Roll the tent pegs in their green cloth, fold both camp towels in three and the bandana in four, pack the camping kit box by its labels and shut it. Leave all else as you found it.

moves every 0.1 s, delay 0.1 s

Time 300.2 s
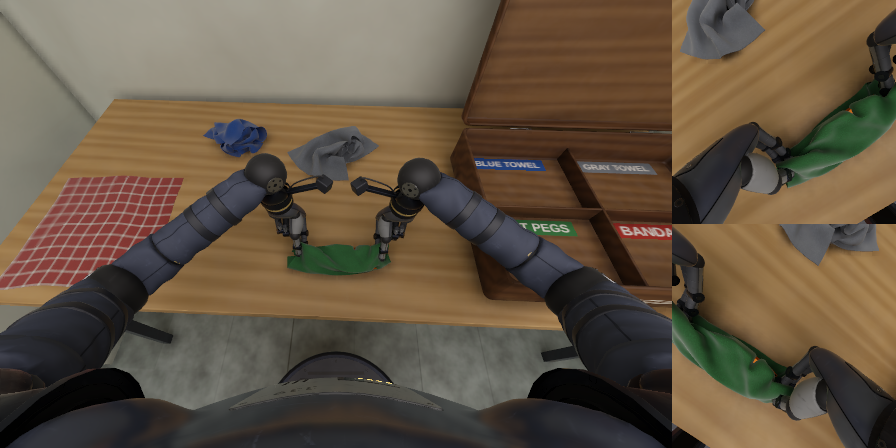C558 R524646321490578438495562578000t514534625i524549625m506551626r490543556l478542551e594607283 L476646323507578438492438422000t515461624i524446625m506447626r490458558l479459553e409609284 E500558

Lt500494498i499503499m500503498
L500500500
Ll500500501
Lr500500501
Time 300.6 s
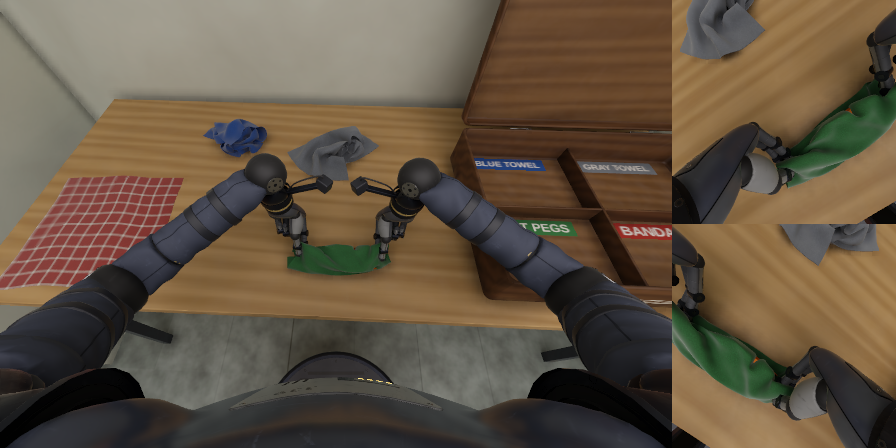C558 R524646321490578438495562578000t514534625i524549625m506551626r490543556l478542551e594607283 L476646323507578437492438422000t515461624i524446626m507447625r490458558l478459552e409609284 E500558

hold
hold
hold
hold
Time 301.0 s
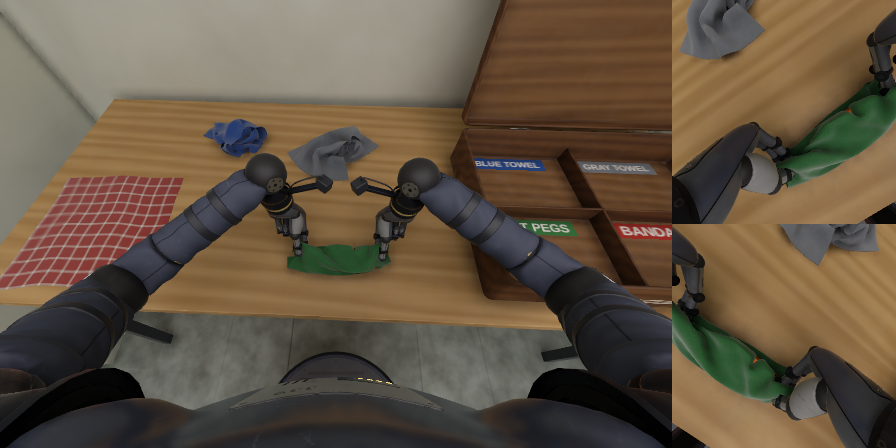C558 R524646321490578438495562578000t514534625i524549625m506551626r490543556l478542551e594607283 L476646323507578437492438422000t515461624i524446626m507447625r490458558l478459553e409609284 E500558

hold
hold
hold
hold
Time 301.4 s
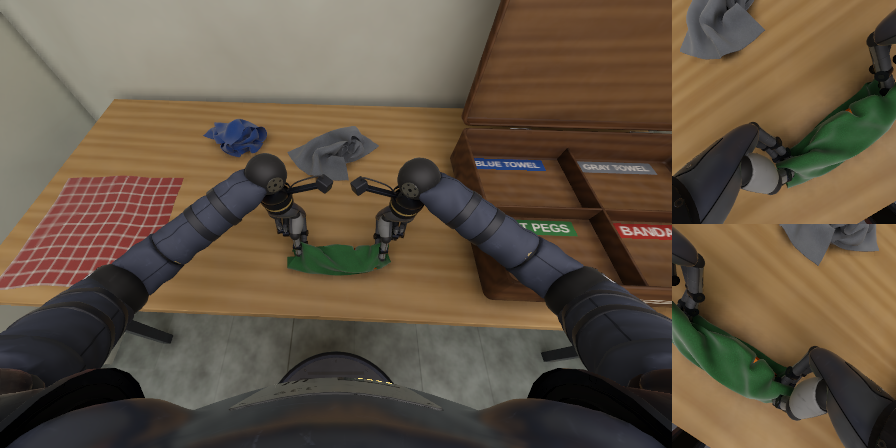C558 R524646321490578438495562578000t514534625i524549625m506551626r490543556l478542551e594607283 L476646323507578437492438422000t515461624i524446626m507447625r490458558l478459553e409609284 E500558

hold
hold
hold
R500502499504500500500 L499502499504500499500
R501503498508500500500 L499503498508500499500
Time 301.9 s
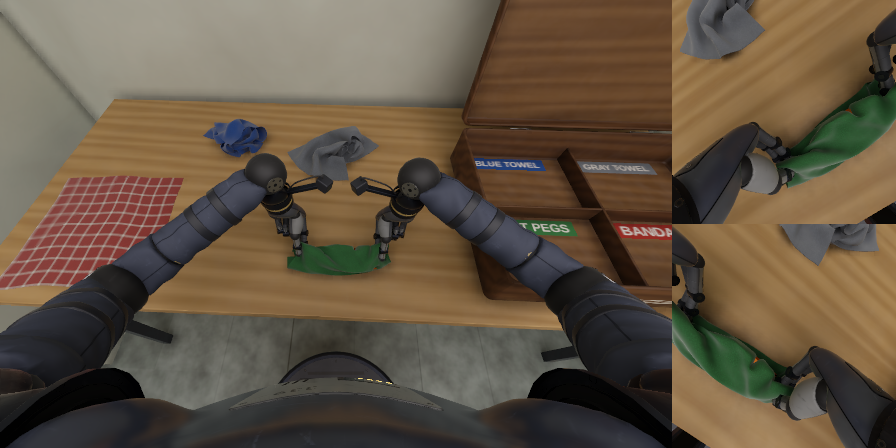C558 R524647321490578439495561579000t514534625i524549625m506551626r490543556l478542551e595607282 L476646323507578438491439422000t515461624i524446626m507447625r490458558l478459553e408609283 E500558

R501503496509500500500 L499503496509500499500m499504499
R500502496509500501500 L499503496509500499500t500492497i499504498m499504498e489500491
R500503497509500501500 L499504497509500499500t501491497i499505498m499505498r499500499l501500499
R501503498509500500500 L499505497509500499500t501489496i499505498m500506497r499500498l500499498
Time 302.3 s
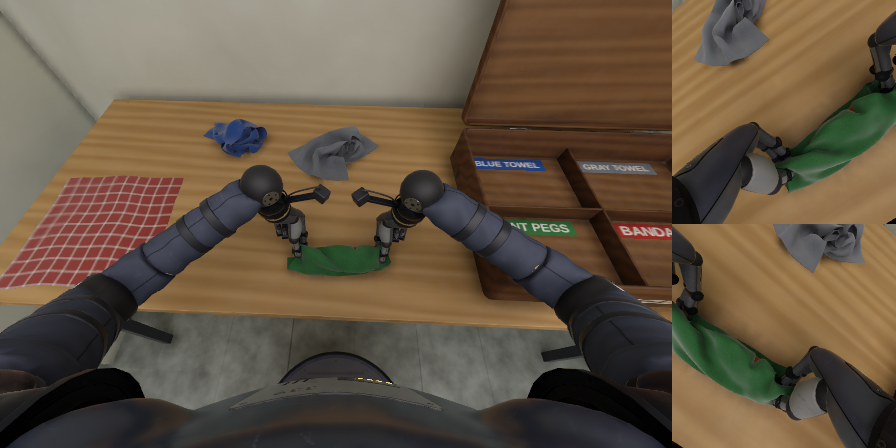C558 R525648321489586450494550587000t514534625i524549625m506551626r490543556l478542551e598608278 L476648323509586450491450414000t515461624i524446625m506447625r490458558l478459553e404610280 E500558

R501504498509500500500 L498505496509500499500t501488496i499506498r500499498
R501503497509500501500 L499505496508500499500t501487496m499506497
L500505497505500500500
L500504498
